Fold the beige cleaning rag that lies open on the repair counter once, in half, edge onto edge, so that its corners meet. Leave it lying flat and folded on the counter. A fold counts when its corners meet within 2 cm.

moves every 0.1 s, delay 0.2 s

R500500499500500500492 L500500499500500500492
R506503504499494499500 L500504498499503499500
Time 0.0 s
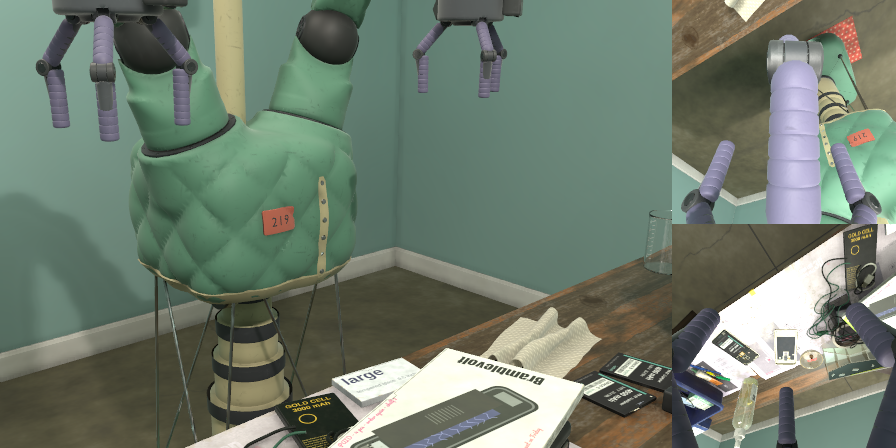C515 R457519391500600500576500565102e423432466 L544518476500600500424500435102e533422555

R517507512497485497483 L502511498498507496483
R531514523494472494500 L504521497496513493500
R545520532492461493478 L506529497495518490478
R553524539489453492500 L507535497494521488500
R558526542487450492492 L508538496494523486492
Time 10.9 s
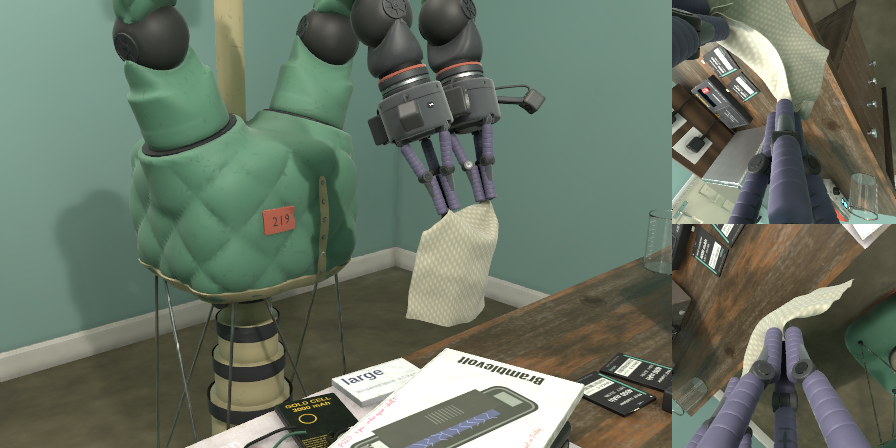C515 R535550457534592479412523459004e457430480 L551550473520592465448540575004e540428549

hold
hold
hold
hold
hold
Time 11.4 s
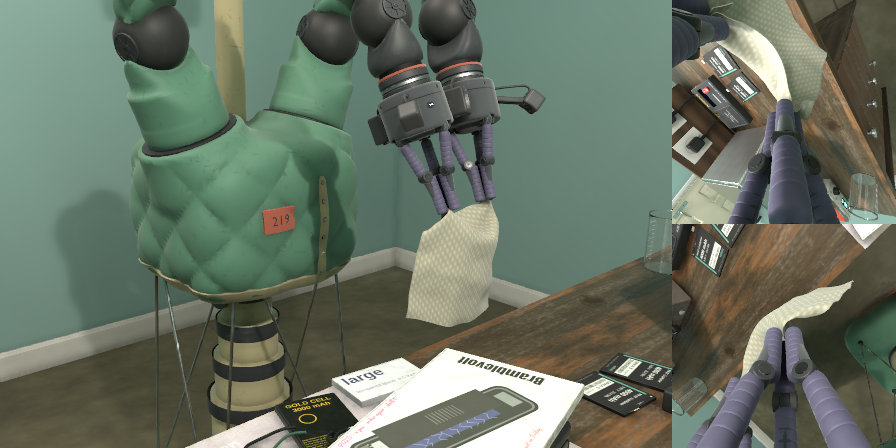C515 R535550457534592479412523459004e457430480 L551550473520592465448540575004e540428549

hold
hold
hold
hold
hold
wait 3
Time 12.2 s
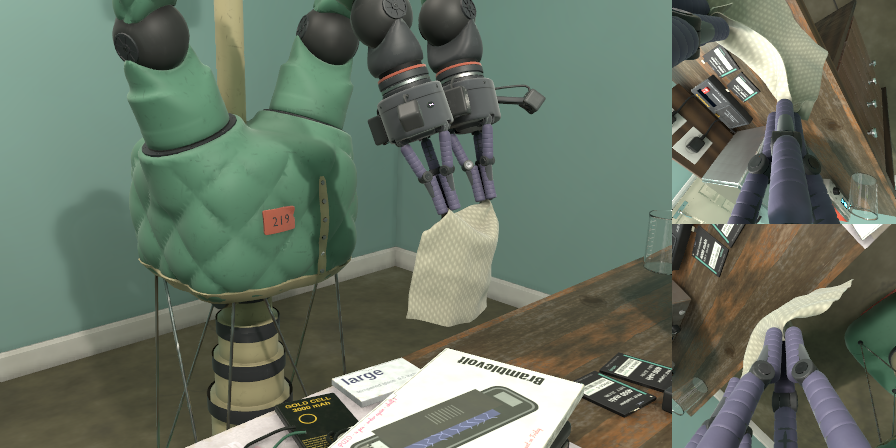C515 R535550457534592479412523459004e457430480 L551550473520592465448540575004e540428549

hold
hold
hold
hold
hold
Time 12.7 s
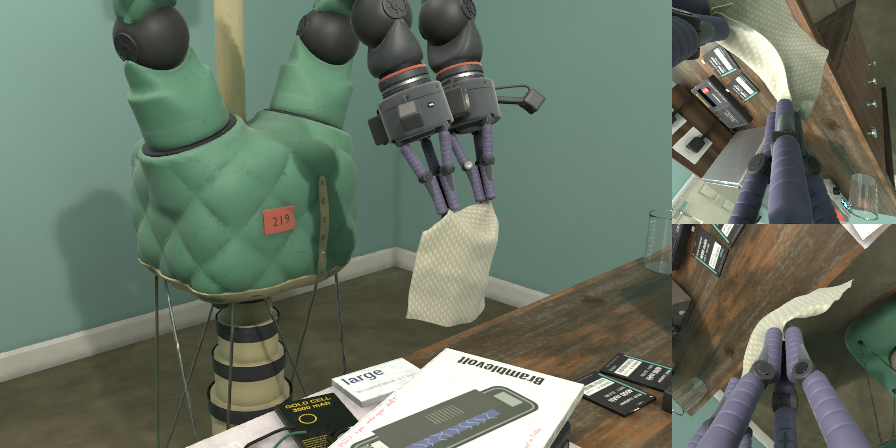C515 R535550457534592479412523459004e457430480 L551550473520592465448540575004e540428549

hold
hold
hold
hold
hold
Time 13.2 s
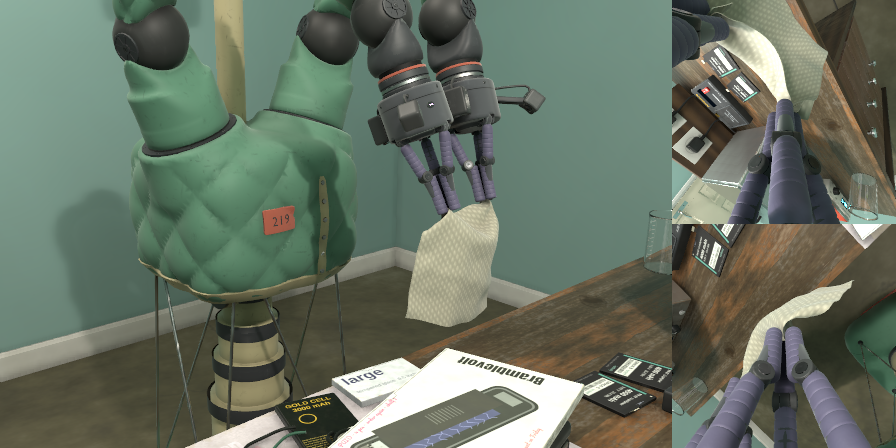C515 R535550457534592479412523459004e457430480 L551550473520592465448540575004e540428549

hold
hold
hold
hold
hold
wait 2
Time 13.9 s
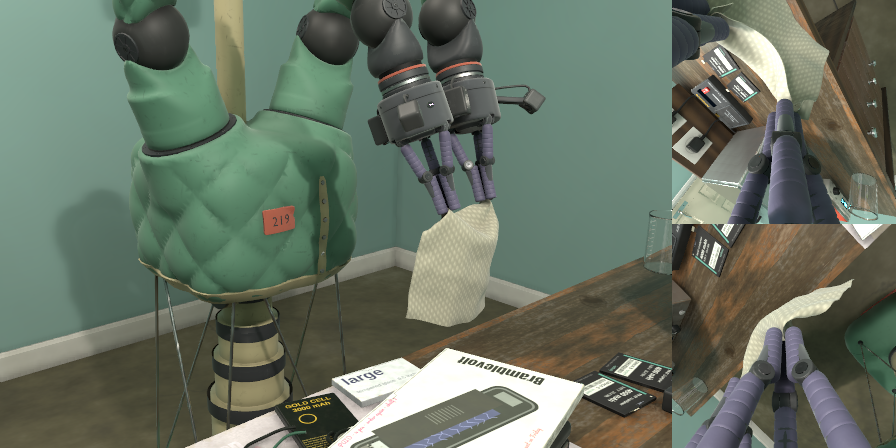C515 R535550457534592479412523459004e457430480 L551550473520592465448540575004e540428549

hold
hold
hold
hold
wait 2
R508499490499500499500 L508498490499500499500
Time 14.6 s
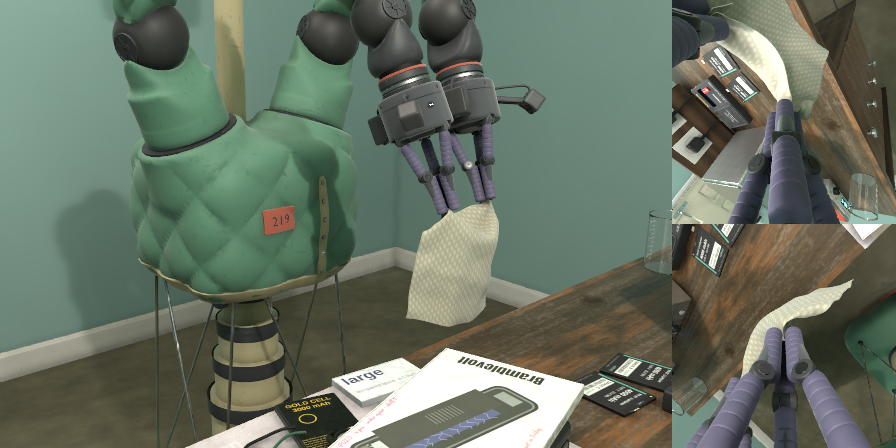C515 R535550457534592479412523459004e457430480 L551550473520592465448540575004e540428549

R517499480 L517497480498499499500
R530499466498501497500 L530496466497499498500
R540499456497502496500 L540495456496498497500
R547500448496502495500 L547495449495499497500
R551500445496502495500 L550495445495498496500
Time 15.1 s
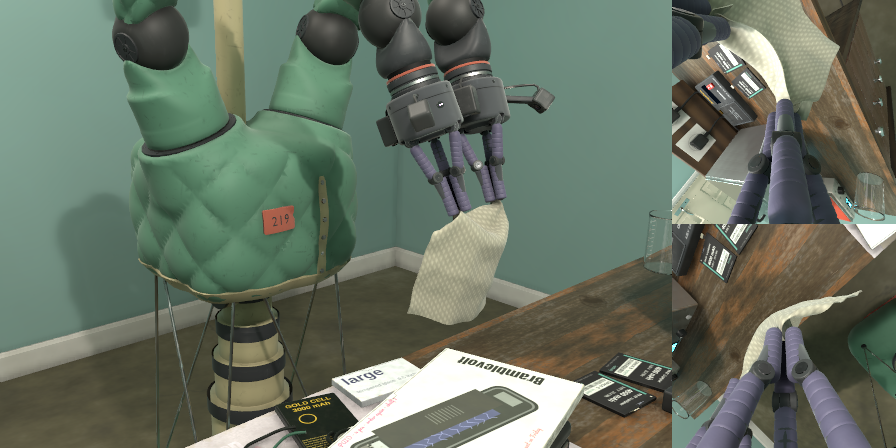C515 R541550452535591477412524459004e461433477 L556549467521591464447542574004e542431546

R551501444496501495500 L552497444495499496500
R551502444496501495500 L551498444494499496500
R547502448495501494500 L548500448494499496500
R541503454495502494500 L542501454494498495500
R531505465496501495500 L531504466495498496500
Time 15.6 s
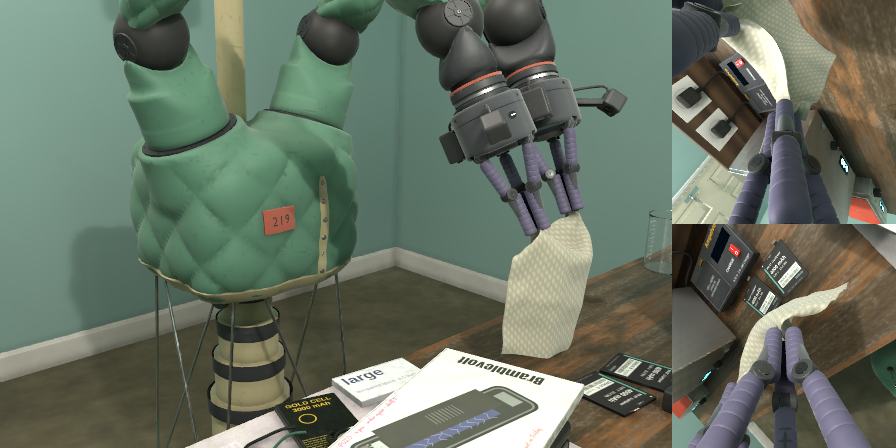C515 R561551431540588472413527460004e473445470 L576549446525587459448548570004e548441536

R518507478497501496500 L519507478496499496500
R503511494 L503511496
R489514510 L490514510498500498500
R478519522498501498500 L477519523
R471523529498501497500 L470523530498499499500
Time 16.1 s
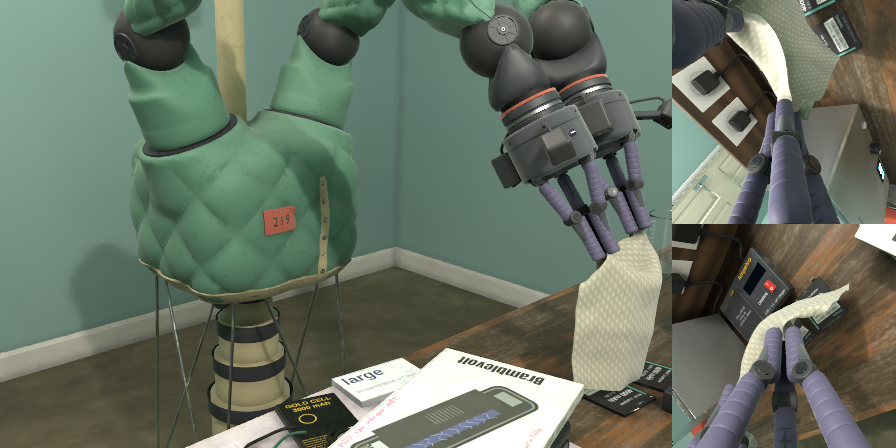C515 R570554421544584468413530460004e477452468 L585552436530584455449554567004e550448531

R469527532497501497500 L467528533497499498500e497498510
R469529533498501496500 L467530533496499498500e496503510
R470532532497501496500e484516518 L468533532496500497500
R470537532497501496500e484521519 L468537532495499497500
R470542532496500495500e483527520 L468542532495499496500
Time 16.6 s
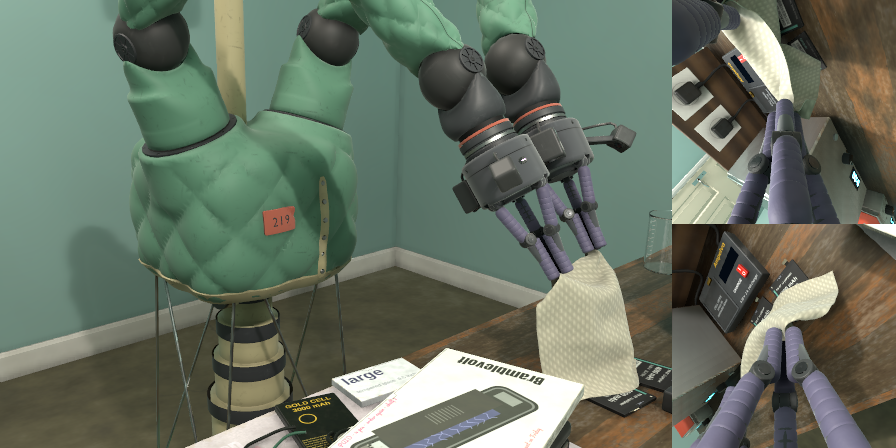C515 R560564431546581465414531460004e471454473 L575562448532582452450558565004e548448535

R471545530496501494500e482537524 L468545531493499496500
R473544529495501493500e482539525 L469545529493499495500
R475540528495501493500 L471543527492499495500
R478533524495501493500 L475536523492499495500
R483524518496500494500 L480527518
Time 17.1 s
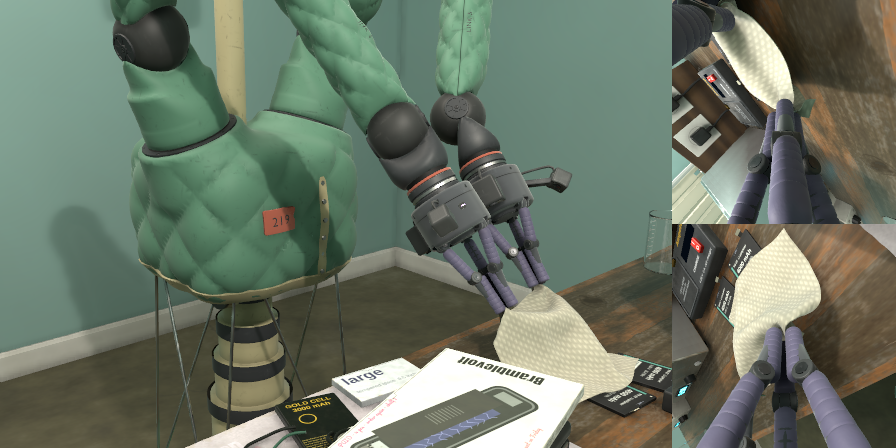C515 R548581444552575459416535459004e464467481 L562580461538575446453566559004e545458535

R488515513497500496500 L486518512496500497500
L492510507
hold
hold
hold
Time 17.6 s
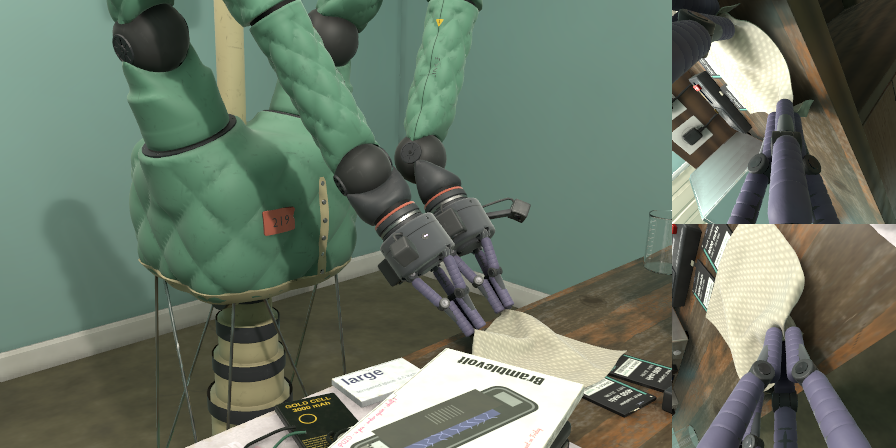C515 R543587449555571456418538458004e461473484 L557587466541570442455571554004e545465533

hold
hold
hold
hold
R499500500
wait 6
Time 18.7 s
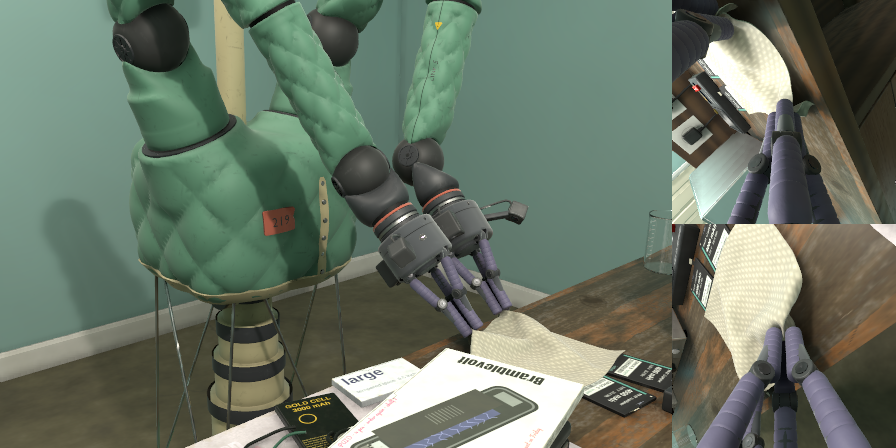C515 R543588450555571456418538458004e461473484 L557588467541570442455571555004e545465533

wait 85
R503501500502500500500 L500500499501501502500
R505502500505500500500 L500501499502503504500
R509504500507498500500 L500502498502505505500
R510505501508496500500 L499503498503506506500
R510507501509495500500 L499504498503506506500
R509506500508495500500 L500504498503505506500
R505506499506497500500 L499504498
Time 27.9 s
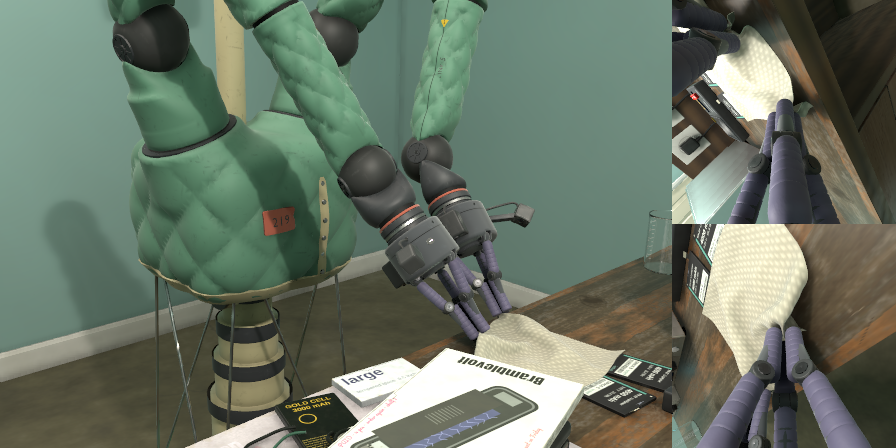C515 R546589450557574464419542459004e462473483 L557589466533575442454566559004e547464535

R501506499503500500500 L499504499501501502500
R495505499499503500500 L499503499500497499500
R490504498496505500500 L499502499499494497500
R487504498494506500500 L499501500498493495500
R486504498493506500511 L499500501498493495500
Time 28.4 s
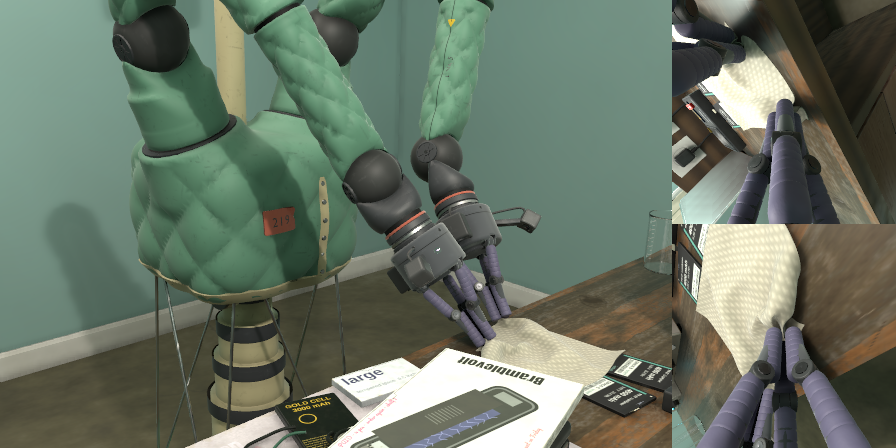C515 R546591450556575464419542460004e462475482 L557590466533575443453565559004e548465535

R489504499 L499500501498495496500
hold
hold
hold
R497505501500500501500
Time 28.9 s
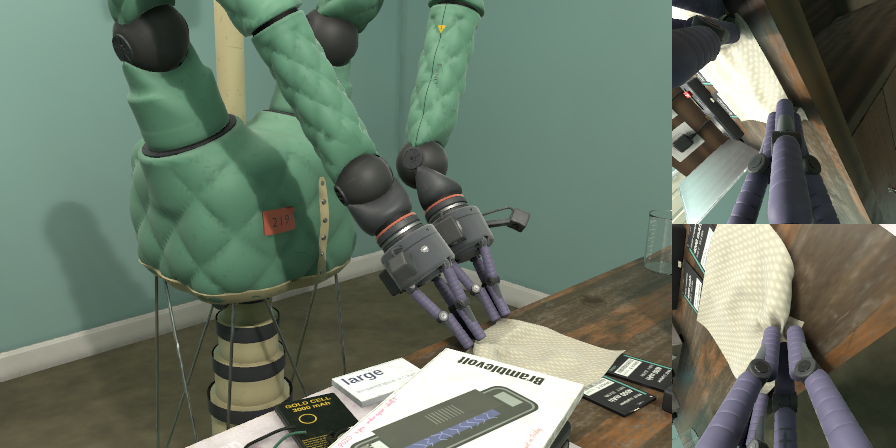C515 R544591449555572458417541462015e462475483 L556590467539573443452568555004e546466533

R497505501500500501510
R494503499499502501500 L499499499500497498500
R490502498498505502512 L499499500500494497500
R488501498497506502500 L499500500500493497500
R487501499497505502500 L499500500499494497500
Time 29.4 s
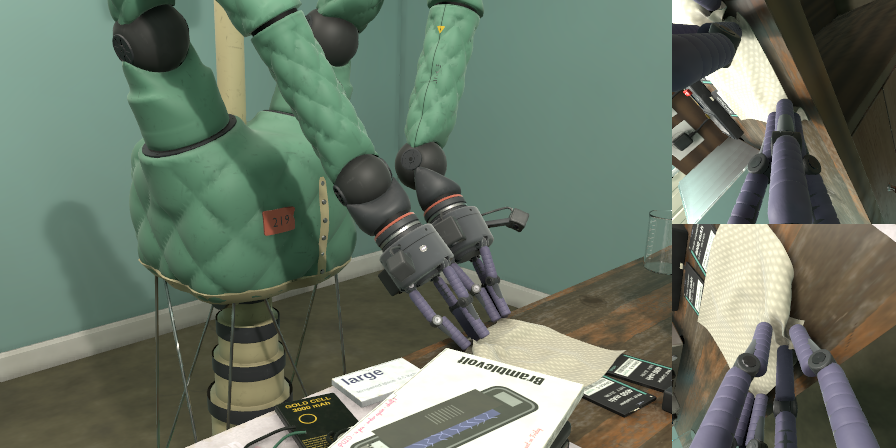C515 R542590448554571455416540463031e462475484 L556590467542572444452569553004e545467532

R488501500497504501500e504497499 L500500500498495497500
R489502501498503500500e503498498 L500500500498496498500
Re503499498
hold
R496503501500501500500 L500499499500499499500
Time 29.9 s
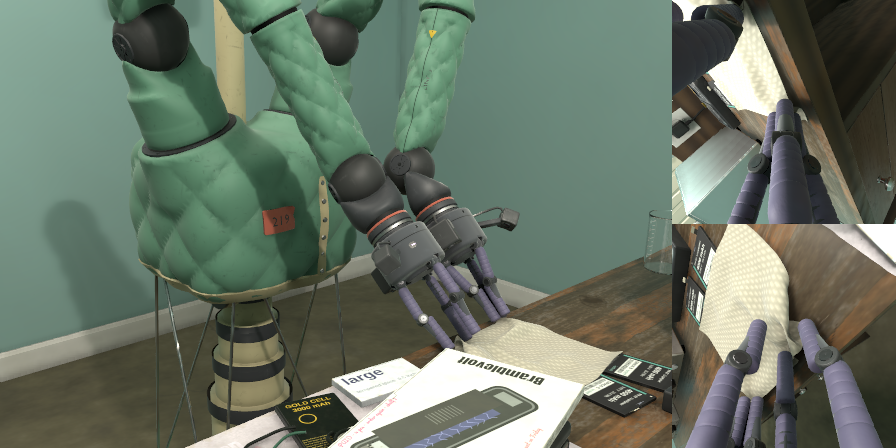C515 R539590448552569450415539466033e462474484 L556590467547570446450572549004e543468530

hold
hold
hold
R499498501502499500500 L500500499500501500500
R500493501503498499500 L500500499500502500500
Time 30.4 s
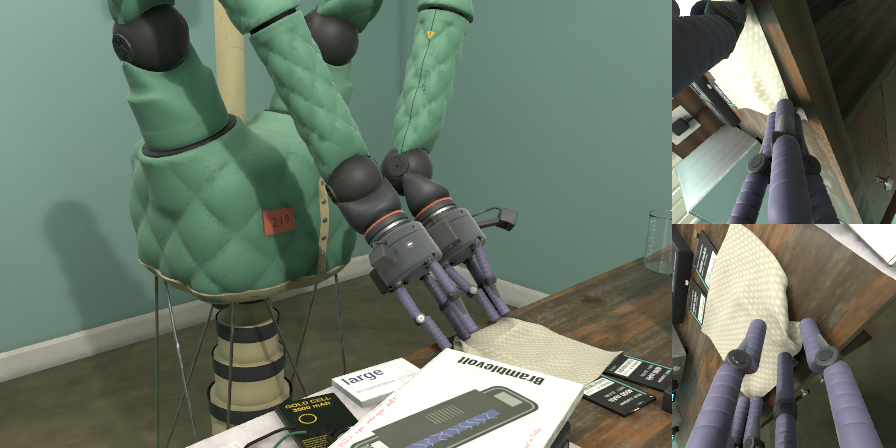C515 R539590448552569449415540466033e462474484 L556590467548569446451572549004e542468530

R505490501504495499500 L500500499500505500500
R511490500503494499500 L499499499500507500500
R512496500502494500500 L499499500500507500500
R510502500501495500500 L500500500500506500500
R506507500
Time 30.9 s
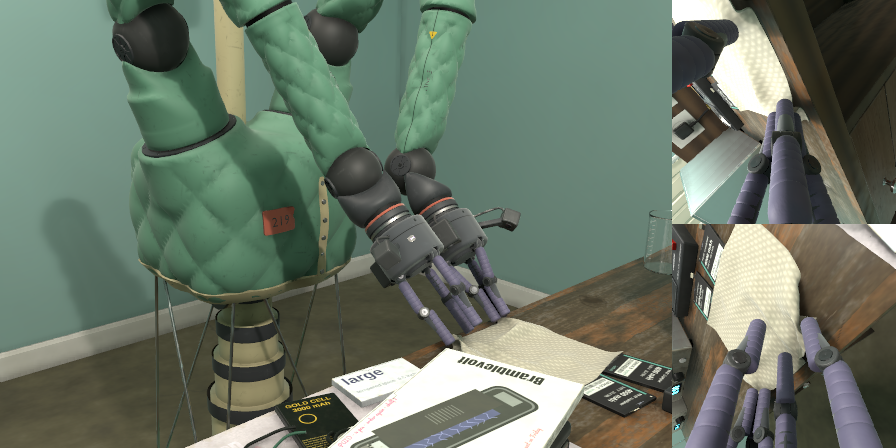C515 R542587449556570455417542463034e460472483 L556590467544569443454572552004e544468531

R502508499
R496507499501501500500 L499499499500500500500
R491504499500503500500 L499499499500497500500
R487502499500505500500 L499499499500496500500
R485502501499506499500 L499500499500495500500
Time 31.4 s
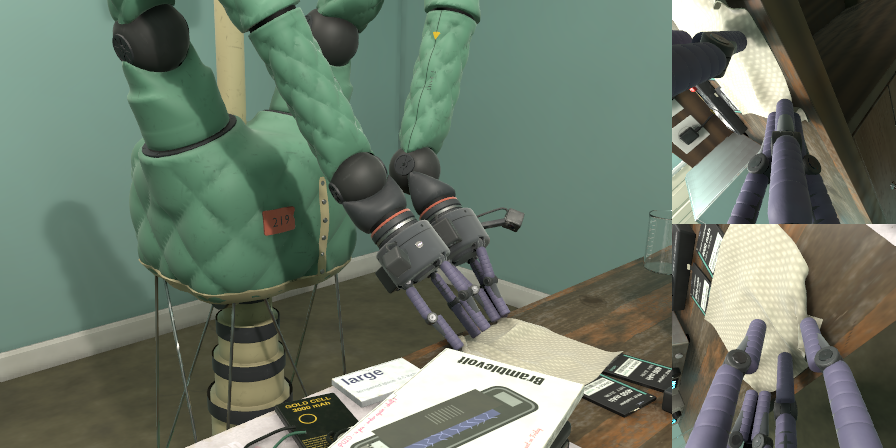C515 R542589449556570456418542462033e461474483 L556590467543569442455572552004e545468532

R486501502499506498500
R488501504499505498500e501498501
Re503500500
hold
R498501500
